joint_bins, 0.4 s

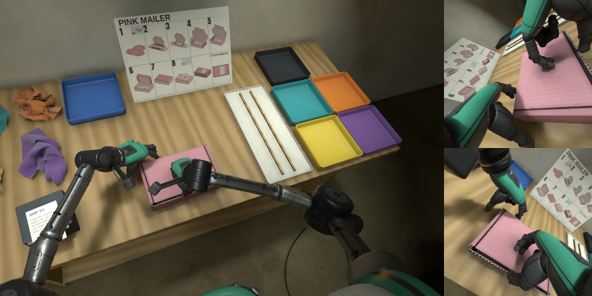R joints 60 21 -67 96 32 -87 61, 510 5 880, -14 0 -99, 99 5 -14, 43, tips 15 18 124, 23 76 125, 6 76 125, -10 40 66, -21 39 60. L joints 68 31 -70 63 92 -49 -41, 623 104 846, 4 -6 -100, -51 86 -7, 94, tips 15 7 124, 23 -102 125, 6 -101 125, -10 -40 66, -21 -39 60. Torso joints 272. Base. Camera 185 103 1654, 45 -29 -84, -35 -93 13

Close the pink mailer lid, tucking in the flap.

128 128 128 128 128 128 128 115 128 128 128 128 128 128 128 128 128 128 128 128 128 128 128 128 128 128 128 128 128 128 249 128 128 128 128 128 128 128 128 128 128 128 128 128 128 128 128 128 128 128
